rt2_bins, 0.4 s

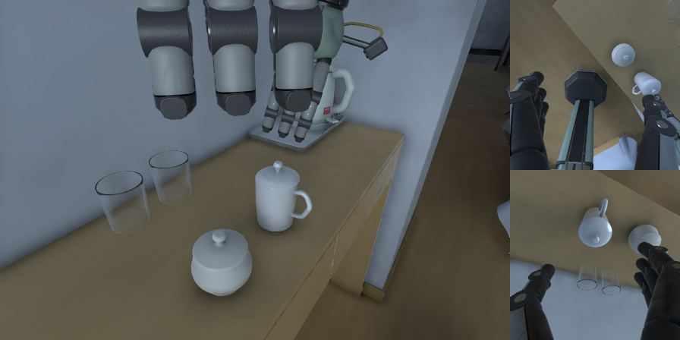R 457 -309 1023, 24 -9 -97, 31 95 -1, 112, tips 0 -65 145, 23 64 147, 0 64 147, -23 64 147. L 562 -78 1141, 0 0 -100, 0 -100 0, 126, tips 0 76 145, 23 -74 147, 0 -74 147, -23 -74 147. Camera 571 106 1162, -12 -86 -50, -99 15 -1

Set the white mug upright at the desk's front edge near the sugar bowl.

1 128 128 128 128 128 128 29 128 128 128 128 128 128 128 128 128 128 128 128 128 128 128 128 128 128 0 128 128 128 128 128 128 128 128 128 128 128 128
